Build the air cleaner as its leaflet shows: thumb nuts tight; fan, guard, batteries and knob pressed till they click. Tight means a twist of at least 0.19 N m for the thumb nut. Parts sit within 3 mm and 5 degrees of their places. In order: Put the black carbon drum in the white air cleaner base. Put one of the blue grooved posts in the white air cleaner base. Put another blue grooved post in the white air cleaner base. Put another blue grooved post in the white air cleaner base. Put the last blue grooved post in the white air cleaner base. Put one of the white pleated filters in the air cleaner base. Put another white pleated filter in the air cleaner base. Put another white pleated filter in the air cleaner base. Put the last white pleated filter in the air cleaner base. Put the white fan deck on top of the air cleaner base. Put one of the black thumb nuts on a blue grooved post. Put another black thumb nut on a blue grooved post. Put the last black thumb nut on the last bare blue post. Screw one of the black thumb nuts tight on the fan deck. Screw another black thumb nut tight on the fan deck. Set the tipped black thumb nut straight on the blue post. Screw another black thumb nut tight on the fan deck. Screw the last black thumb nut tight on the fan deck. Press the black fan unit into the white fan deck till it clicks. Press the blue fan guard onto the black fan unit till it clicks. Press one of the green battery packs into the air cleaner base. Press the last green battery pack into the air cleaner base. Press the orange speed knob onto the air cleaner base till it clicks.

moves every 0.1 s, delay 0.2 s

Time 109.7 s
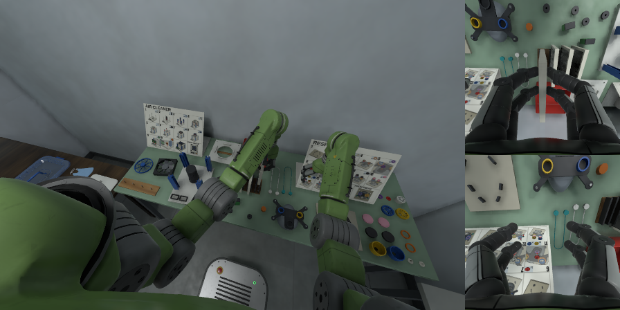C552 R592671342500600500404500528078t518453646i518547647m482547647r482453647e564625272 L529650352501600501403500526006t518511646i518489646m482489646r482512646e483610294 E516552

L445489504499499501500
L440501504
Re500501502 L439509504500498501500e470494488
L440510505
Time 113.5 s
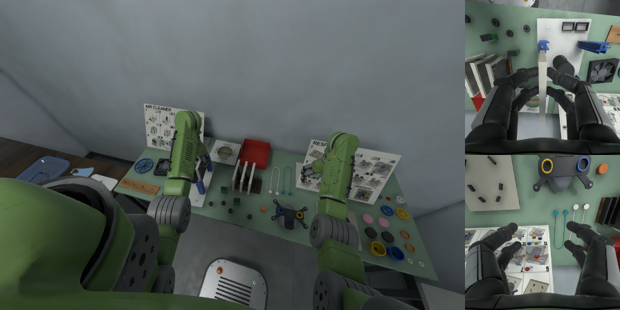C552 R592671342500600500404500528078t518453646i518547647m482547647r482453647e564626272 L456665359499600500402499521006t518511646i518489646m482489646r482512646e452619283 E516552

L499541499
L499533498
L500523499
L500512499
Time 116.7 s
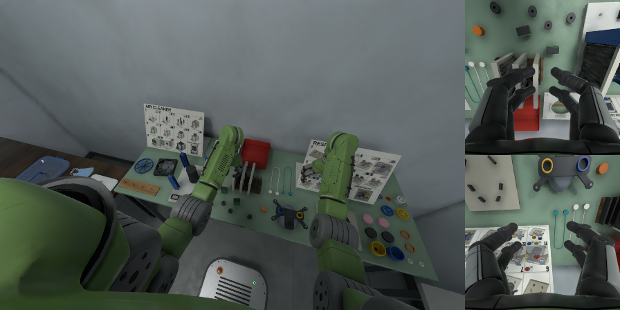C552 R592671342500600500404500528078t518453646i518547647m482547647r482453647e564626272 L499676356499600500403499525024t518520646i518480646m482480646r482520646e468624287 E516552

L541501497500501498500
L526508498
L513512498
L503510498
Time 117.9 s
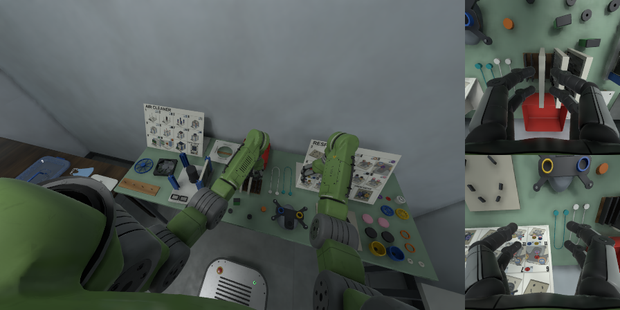C552 R592671342500600500404500528078t518453646i518547647m482547647r482453647e564626272 L520681355500600500404500527024t518520646i518480646m482480646r482520646e476624291 E516552

hold
hold
L499510499
L499520499
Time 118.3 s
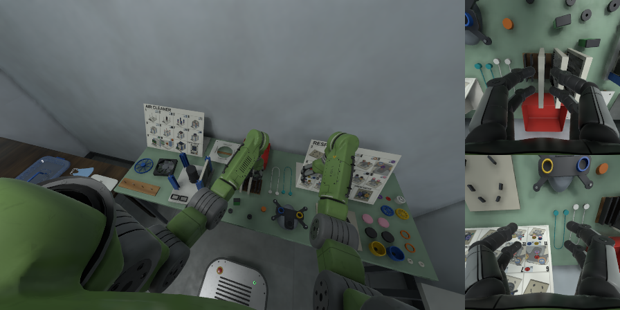C552 R592671342500600500404500528078t518453646i518547647m482547647r482453647e564626272 L520681355500600500404500527024t518520646i518480646m482480646r482520646e476624291 E516552

L499524498
L500519499500499500500
L500511498
hold
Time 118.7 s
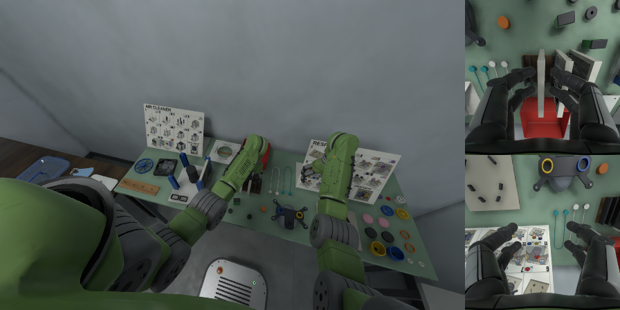C552 R592671342500600500404500528078t518453646i518547647m482547647r482453647e564626272 L520689355500600500404500527024t518520646i518480646m482480646r482520646e476627291 E516552

hold
hold
hold
hold
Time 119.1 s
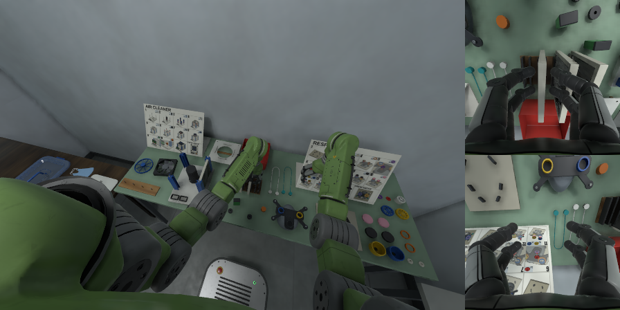C552 R592671342500600500404500528078t518453646i518547647m482547647r482453647e564626272 L520690355500600500404500526024t518520646i518480646m482480646r482520646e476627291 E516552

hold
L499499500
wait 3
Lt500496500i500504500m500505500r500496500
hold
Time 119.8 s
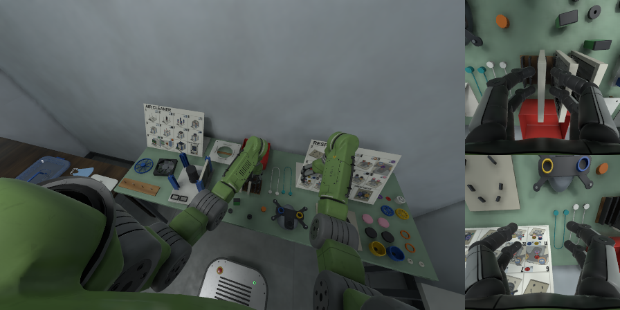C552 R592671342500600500404500528078t518453646i518547647m482547647r482453647e564626272 L520690355500600500404500526023t518520646i518480646m482480646r482520646e476627291 E516552

Lt500496500i500504500m500505500
Lt500496500i500504500m500505500r500496500
Lt500496500i500504500m500505500r500496500
Lt500496500i500504500m500505500r500496500
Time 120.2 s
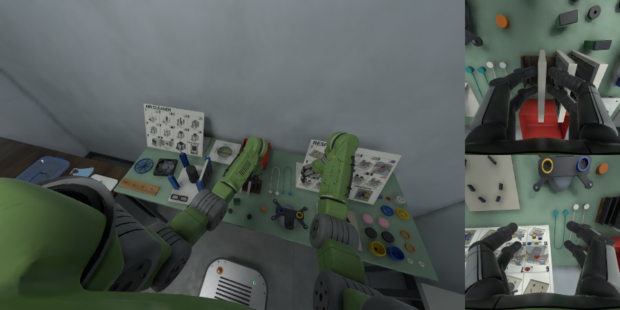C552 R592671342500600500404500528078t518453646i518547647m482547647r482453647e564626272 L520690355500600500404500526014t518515646i518485646m482486647r482516646e476627291 E516552

Lt500498500i500504500m500501500r500496500
Li500501500m500503499r500499500
Lt500491496i500513495m500515494r500488495
Lt500483492i500524488m500526487r500476488
Lt500478488i500531482m500532481r500469482
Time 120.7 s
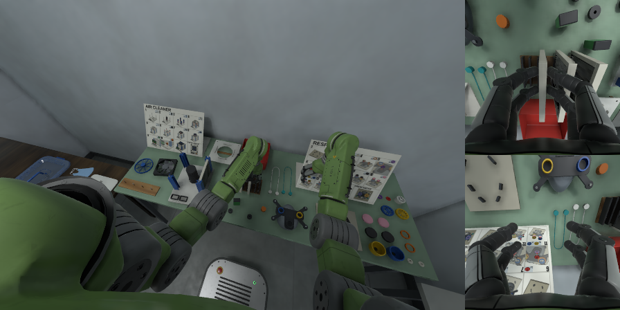C552 R592671342500600500404500528078t518453646i518547647m482547647r482453647e564626272 L520690355500600500404500526009t518513647i518488647m482488647r482513646e476627291 E516552

Li500529483
Lm500530482
hold
L499498499
L499496499
L499491499
L499482499
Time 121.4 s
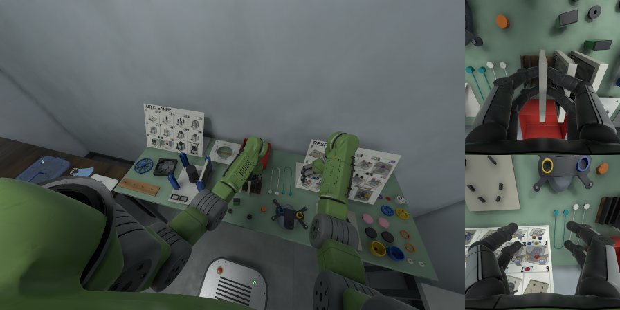C552 R592671342500600500404500528078t518453646i518547647m482547647r482453647e564626272 L520690355500600500404500526006t518511646i518489646m482490646r482512646e476627291 E516552

L499476499
L499475499
Re501500502 L499480499e502489503
L499489499e501492502
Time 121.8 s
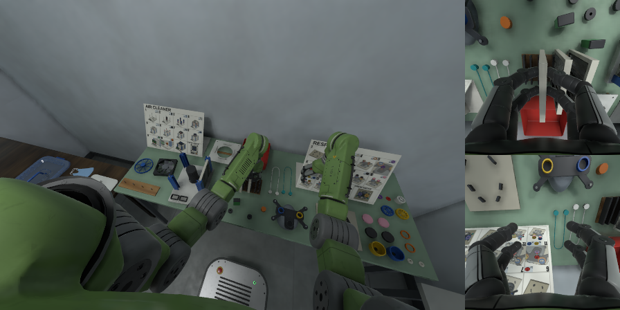C552 R592671342500600500404500528078t518453646i518547647m482547647r482453647e564626272 L520681355500600500404500526006t518511646i518489646m482490646r482512646e476625291 E516552

hold
hold
hold
L499484499
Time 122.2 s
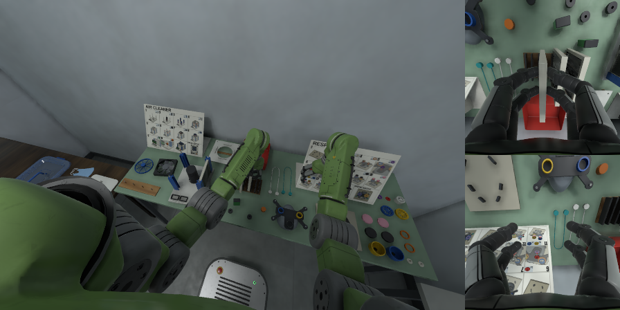C552 R592672342500600500404500528078t518453646i518547647m482547647r482453647e564626272 L520679355500600500404500526006t518511646i518489646m482490646r482512646e476623291 E516552

L499468499
L500453499
L499447499
L497442500500499500500
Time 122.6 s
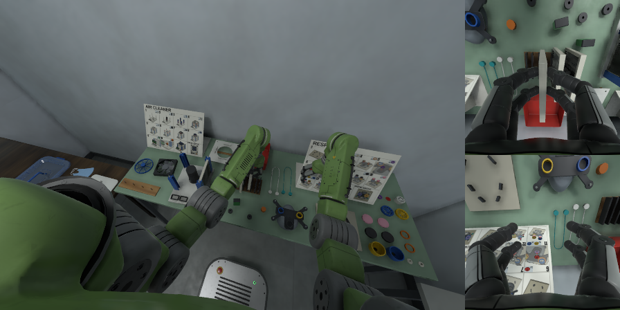C552 R592672342500600500404500528078t518453646i518547647m482547647r482453647e564626271 L520671355500600500404500526006t518511646i518489646m482490646r482512646e477619291 E516552

L492444502500496500500
L480452509500487500500
L467463516499478501500
L455479521499471501500
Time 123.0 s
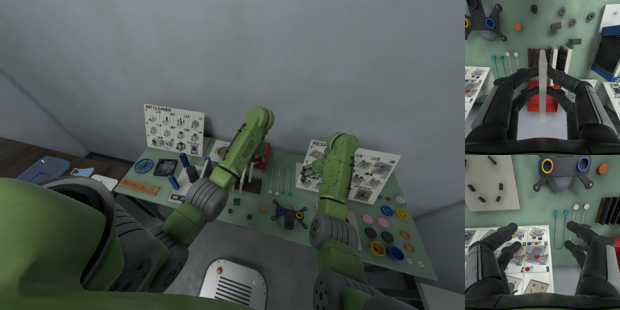C552 R592672342500600500404500528078t518453646i518547647m482547647r482453647e564626272 L518649356501600501403500522006t518511646i518489646m482490646r482512646e476608294 E516552

L449492523499468500500
L447499524500466500500
L447500524500466501500
L447501523500466501500
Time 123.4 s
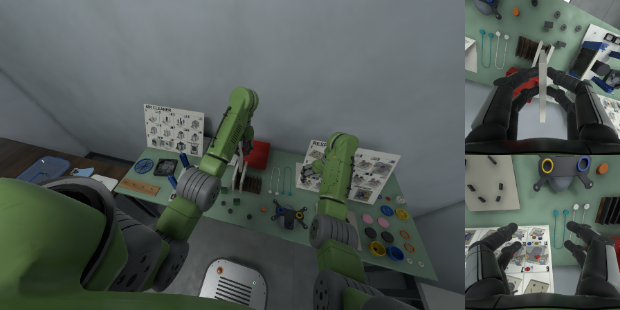C552 R592672342500600500404500528078t518453646i518547647m482547647r482453647e564626272 L500641365501600499402500481006t518511646i518489646m482490646r482512646e469605299 E516552

L448502523500466501500
L448502523500466501500
L448501523500466501500
L448501523501466501500
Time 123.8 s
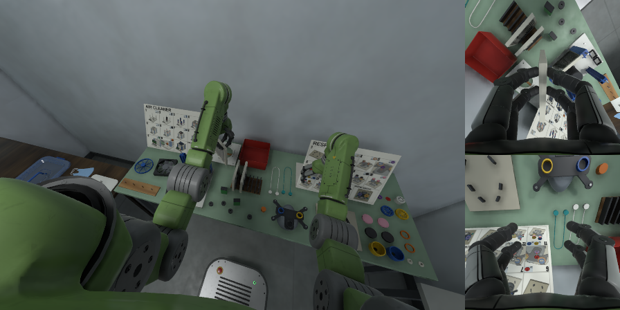C552 R592672342500600500404500528078t518453646i518547647m482547647r482453647e564626271 L478642375500600499423499436006t518511646i518489646m482490646r482512646e461606306 E516552

L449502523501467501500
L455510520501471501500
L464518515501477500500
L479522508501486500500
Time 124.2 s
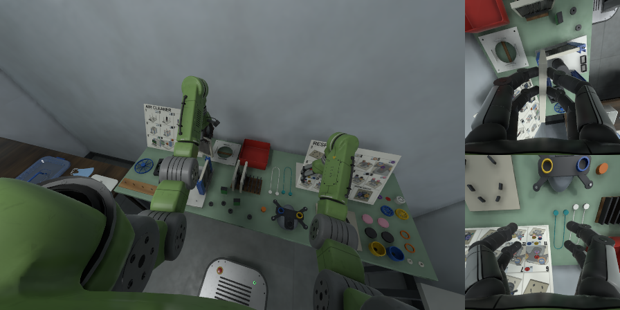C552 R592672342500600500404500528078t518453646i518547647m482547647r482453647e564626271 L457644385500600498461498408006t518511646i518489646m482490646r482512646e453608314 E516552

L492519502501494501500
L499513499
L501506498
L501501498501500500500
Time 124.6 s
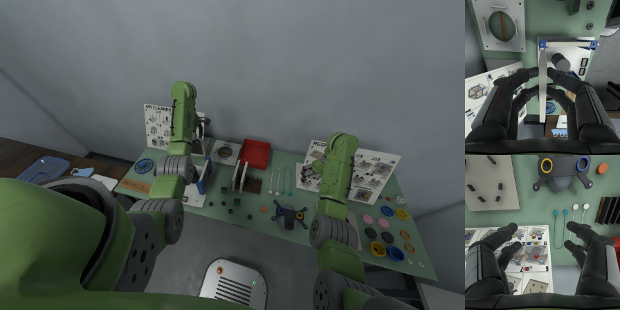C552 R592672342500600500404500528078t518453646i518547647m482547647r482453647e565626271 L449652389500600498478498402006t518511646i518489646m482490646r482512646e451614316 E516552

hold
hold
hold
hold
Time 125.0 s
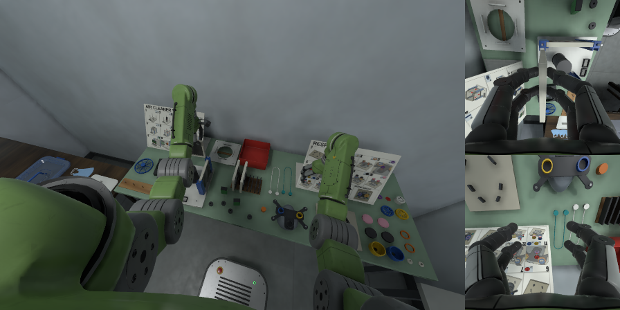C552 R592672342500600500404500528078t518453646i518547647m482547647r482453647e564626271 L449654389500600499478499402006t518511646i518489646m482490646r482512646e450615316 E516552

L501498498
hold
hold
L501499498
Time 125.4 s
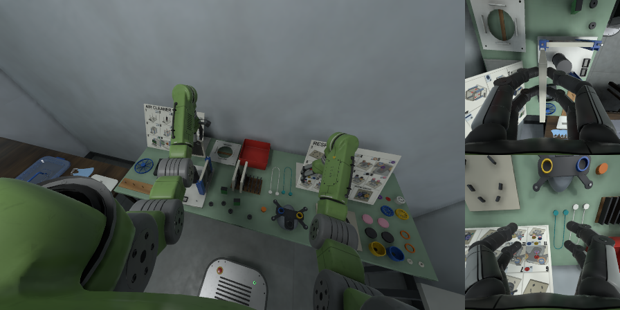C552 R592672342500600500404500528078t518453646i518547647m482547647r482453647e564626271 L450653389500600499478499402006t518511646i518489646m482490646r482512646e450615316 E516552

hold
hold
L500499498
L500499497500500499500
hold
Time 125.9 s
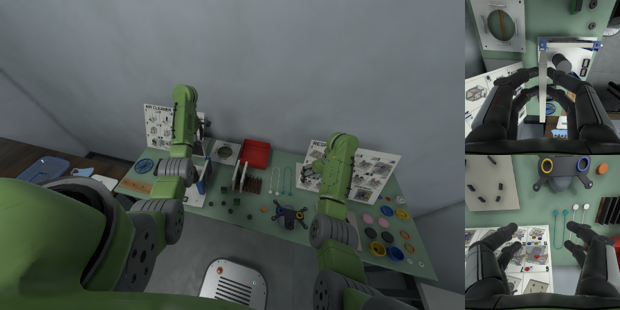C552 R592672342500600500404500528078t518453646i518547647m482547647r482453647e564626271 L450654389500600499478499402006t518511646i518489646m482490646r482512646e450615316 E516552

Lt500480490i500529483e500498501
hold
hold
hold
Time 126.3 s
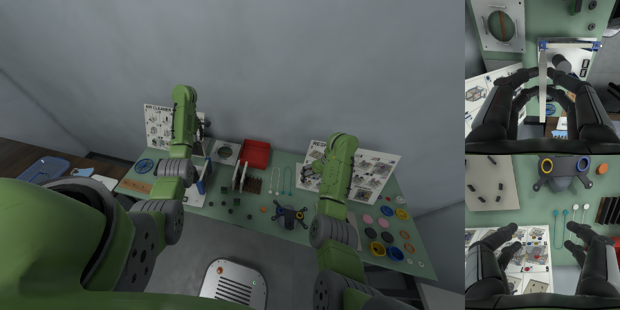C552 R592672342500600500404500528078t518453646i518547647m482547647r482453647e564626271 L450654389501600499478499402006t518511646i518489646m482490646r482512646e450615316 E516552

hold
L501501499
L501504499
L500504498
L500502498
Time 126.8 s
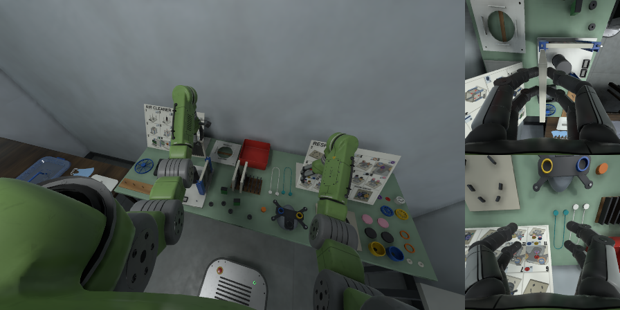C552 R592672342500600500404500528078t518453646i518547647m482547647r482453647e564626271 L450655389501600499478499402006t518511646i518489646m482490646r482512646e450615316 E516552

L500502498
L500502498
L500502498
L500502499
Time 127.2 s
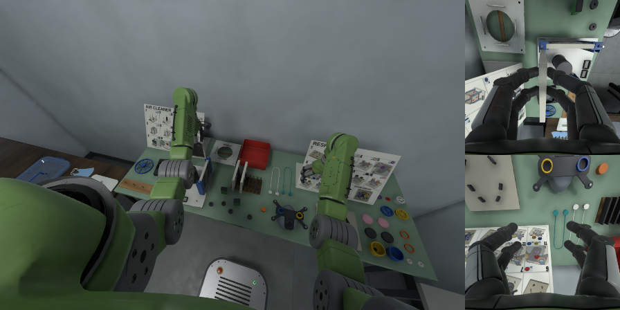C552 R592672342500600500404500528078t518453646i518547647m482547647r482453647e564626271 L450657389501600499478499402006t518511646i518489646m482490646r482512646e450616315 E516552

hold
hold
hold
L500514498
L500530498
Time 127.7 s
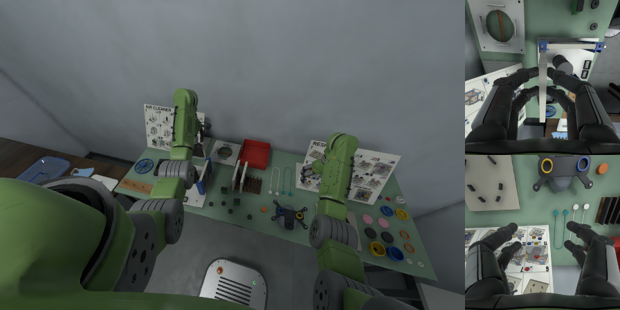C552 R592672342500600500404500528078t518453646i518547647m482547647r482453647e564626271 L450657389501600499478499402006t518511646i518489646m482490646r482512646e450617315 E516552

L500541498
L500543498
L500544498
L500541498
